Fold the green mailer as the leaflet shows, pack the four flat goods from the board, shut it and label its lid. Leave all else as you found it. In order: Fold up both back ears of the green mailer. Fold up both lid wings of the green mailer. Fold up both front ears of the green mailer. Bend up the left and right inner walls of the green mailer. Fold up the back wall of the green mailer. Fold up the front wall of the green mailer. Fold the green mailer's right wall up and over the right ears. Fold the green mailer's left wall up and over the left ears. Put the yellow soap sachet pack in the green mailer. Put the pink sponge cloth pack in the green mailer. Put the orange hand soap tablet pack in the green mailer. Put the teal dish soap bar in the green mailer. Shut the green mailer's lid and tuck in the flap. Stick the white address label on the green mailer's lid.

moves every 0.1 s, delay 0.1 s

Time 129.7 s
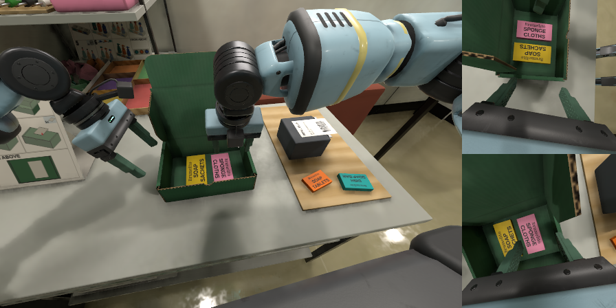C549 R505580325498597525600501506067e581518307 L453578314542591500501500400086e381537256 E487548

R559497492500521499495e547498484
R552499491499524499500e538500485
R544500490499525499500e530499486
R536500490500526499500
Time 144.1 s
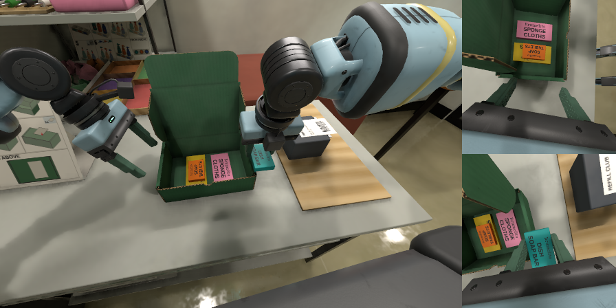C549 R516579320496597524599500515047e598517301 L453578314542591500501500400086e380537256 E487548

R443506503e444498512
R460516515
R479526524
R493537518
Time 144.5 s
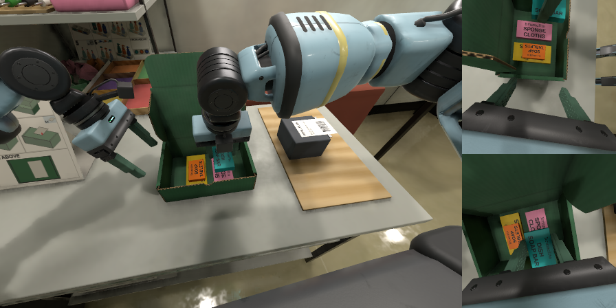C549 R495583324496597524599500516047e575518307 L453578314542591500501500400086e381537256 E487548

R499543508
R501533502
R502518500e501506501
R502506499
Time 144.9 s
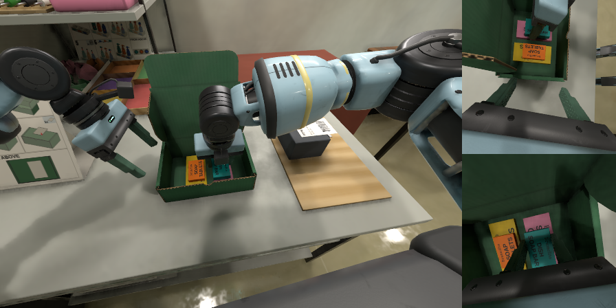C549 R494599327496597524599500516047e571527310 L453577314542591500501500400086e381537255 E487548

R501501499500500500500
hold
hold
R500500500500500500514 L500501500500499500500
R500496500500500500512 L501502500500498500500
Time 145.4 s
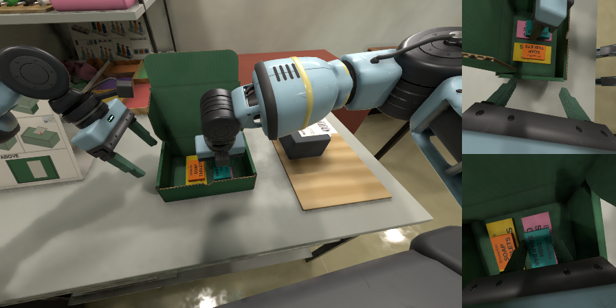C549 R494599327496597524599500516047e572527310 L453577314542591500501500400086e380537255 E487548

R501479498 L501502500
R501460497500499500500 L501501500500498500500
R500449497500494498500 L501501500
R498449497500488497496e500473493 L501501500500498500500
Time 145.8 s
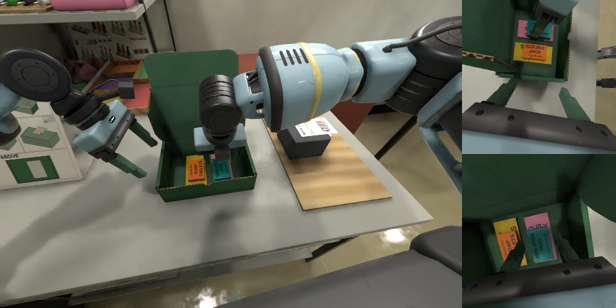C549 R494590326495597525599501516059e573523309 L453578314542591501504500400086e380537255 E487548

R496455498501482495500e497475493 L501502500
R494462500501477494500e494483495 L501502500500498500500
R493467501501475494500e494488496 L501502500
R493467502501475494496e494486495 L501501501500498500500
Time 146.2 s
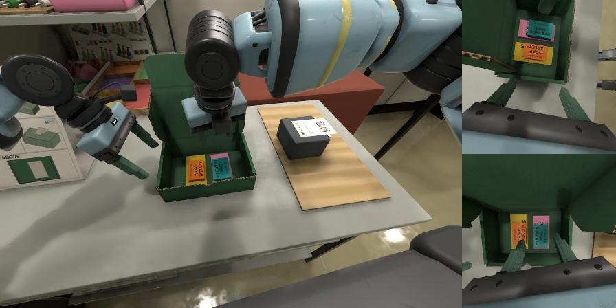C549 R493571325496597524591494541055e572514306 L454579314542591502507500400086e380538255 E487548

R494468502501475493500 L502501500500498500500
R494467502501475494497 L502501500500498500500
R494468502501475494500 L501502500
R493468502501475494500 L501502500500498500500
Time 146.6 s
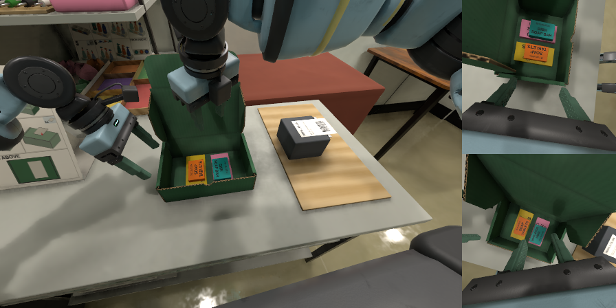C549 R490556326495597524568486571048e569508304 L454580315542591504509500400086e380538255 E487548

R492468502501475493500 L501501500
R493468505501476493495e487487493 L501501500500498500500
R492469511501475494500e484487493 L502502501
R490471518501475494500 L502502501500498500500
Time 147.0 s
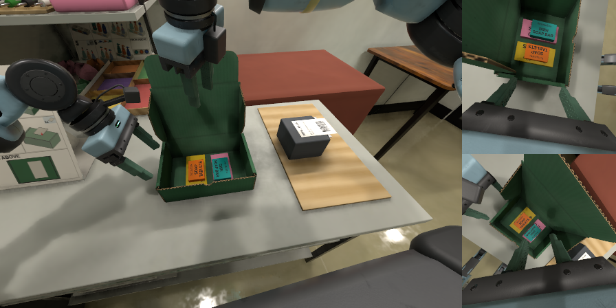C549 R487542327496597523536480591043e564503302 L455580315542591505512500401086e380538255 E487548

R488474529501477494500 L501501501500498500500
R487479537501479495497 L500501500
R489485537501482496500 L501502500500499500500
R490489535502486497500 L501502500500498500500
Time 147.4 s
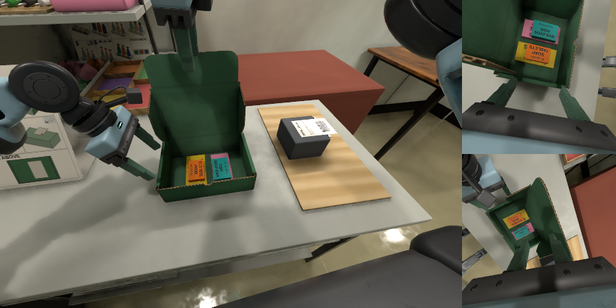C549 R482530341496597522498478597040e549502299 L455581315542591506514500401086e380538255 E487548

R492492529502489497500 L501501500
R496496515
R499499504
hold
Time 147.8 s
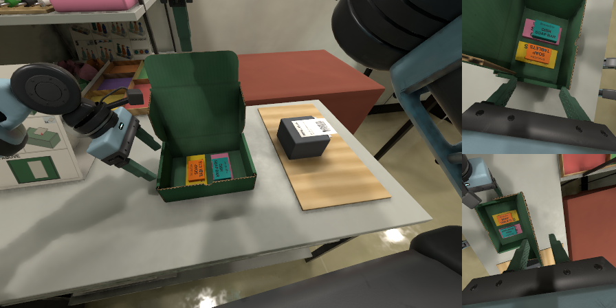C549 R479527350496597522484477596040e540503297 L456581315541591506516500401086e380538255 E487548

hold
R500519498500500500494 L500506500
R499538495500500500488e522512514 L500512500
R500546495 L500515500
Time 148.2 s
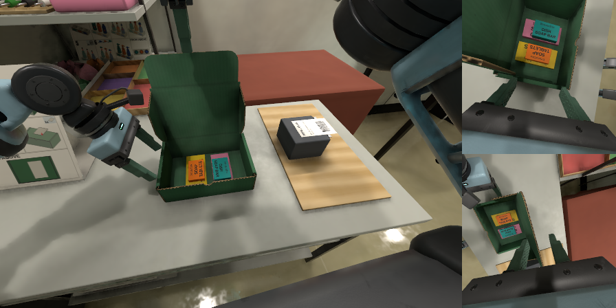C549 R479530350496597523484476596035e542504298 L456582315541591506516500401086e380539256 E487548

R500541495502500500486 L500514500
R499527497511500501500
R499512500519500503493 L499510500
R499513502522500503500e524495501
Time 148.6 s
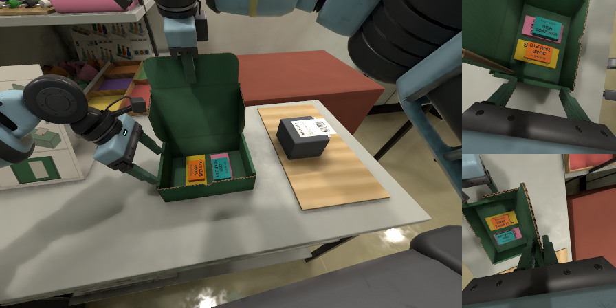C549 R479544348495595531485469594016e551509304 L455586316542590507516500401085e380541256 E487548

R499513503523500503497
R499511503523499503500
R499509503523499503500
R499508503523500503500
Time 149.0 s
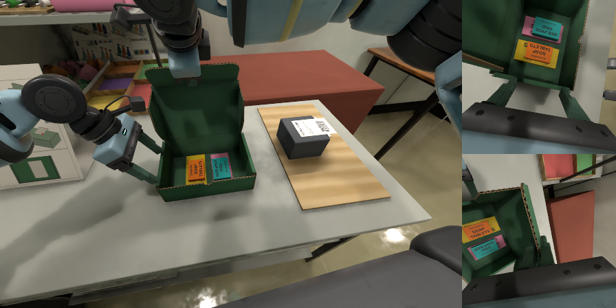C549 R479546348490575565488434574008e562505303 L456585315543590507516500401085e380541255 E487548

R499507502523500504500
R499506501524500504500e497500500
R499505501524500503500e494500500
R499504502524500503500e491503501
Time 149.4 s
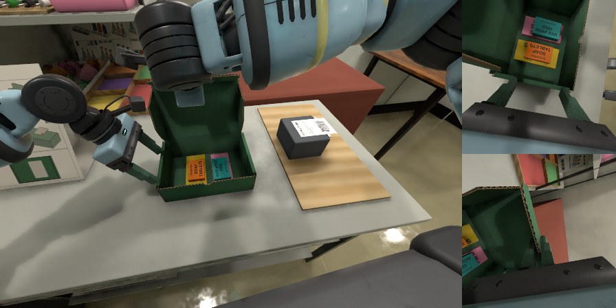C549 R479547348487550585492414550008e562505303 L456585315543590507516500401085e380541255 E487548

R499504502524500504500e488507502
R499504501524500504500e485510503
R499503500523500504500e483511503
R499502500514500502500
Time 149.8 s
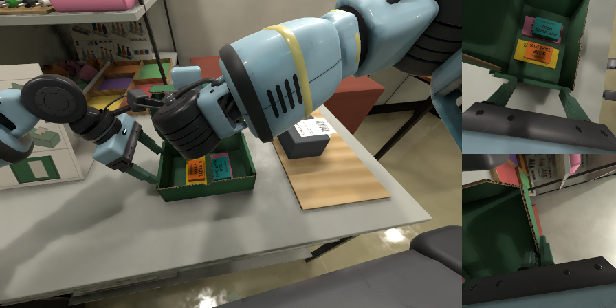C549 R479548348484517597497401516007e558507304 L456585315543590507516500401085e380541255 E487548

hold
hold
R499501503501500500500
hold
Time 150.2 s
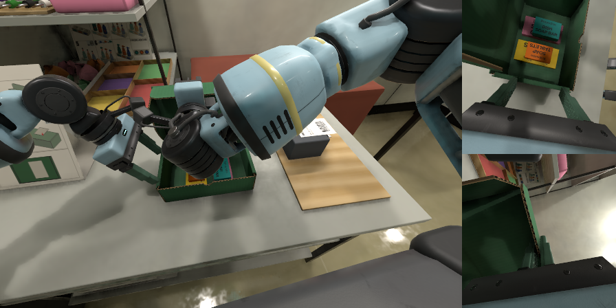C549 R479549347484505599499400504007e555509304 L456585315543590507516500401085e380541255 E487548

hold
hold
R500503503490501498518
R500506503479501496536
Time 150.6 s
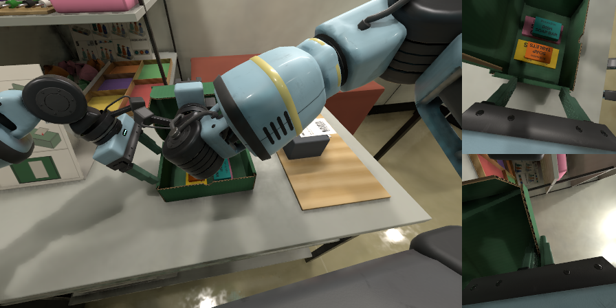C549 R479549347483504599499400504007e555510304 L456585315543590507516500401085e380541255 E487548

R500506502475501495500e514491498
R500506500475500496540e512491497
R501508492475500496527
R503511482475500496536
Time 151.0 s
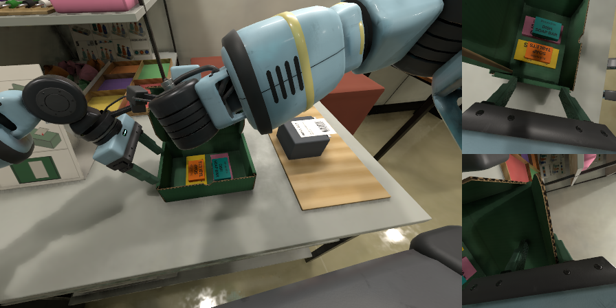C549 R479552347486542590493409541060e561506304 L456585315543590507516500401085e380541255 E487548

R504513473475500496500
R505514468475500496523
R506512464475500496500e503500500
R506510461474500495507e501500500
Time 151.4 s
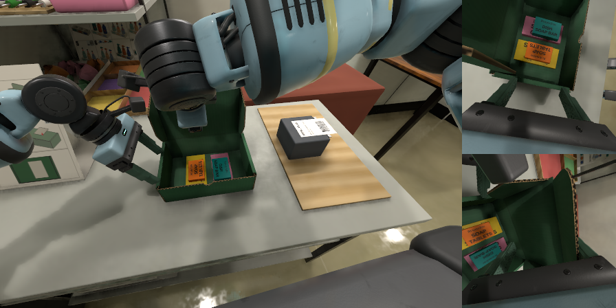C549 R481556336489569572489427568103e563506304 L456585315543590507516500401085e380541255 E487548

R507513459474500495500e501502501
R507516458473500495500
R507526459473500494500
R506528462475500495497
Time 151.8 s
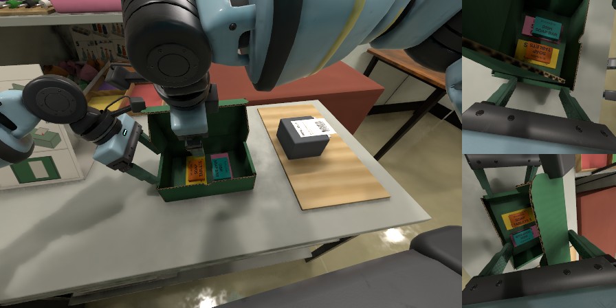C549 R484560318493590542486457589110e564507304 L456585315543590507516500401085e380541255 E487548

R506533471480500496500
R504534484485500498495
R501523497490500498500
R499510507494500499505e498507502
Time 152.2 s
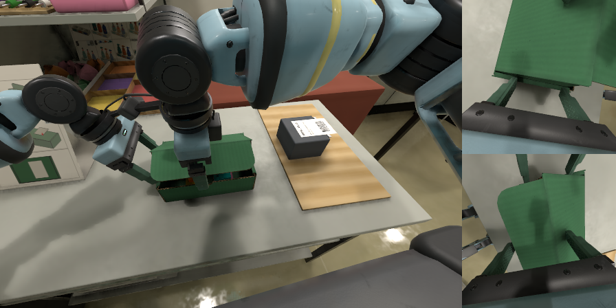C549 R486572305498599515484485598103e564516308 L456585315543590507516500401085e380541255 E487548

R497505513501500500500e499500500
R497506516507500501500e499497499
R497507516509500501500e499500500
R497508517508500501500e499500500
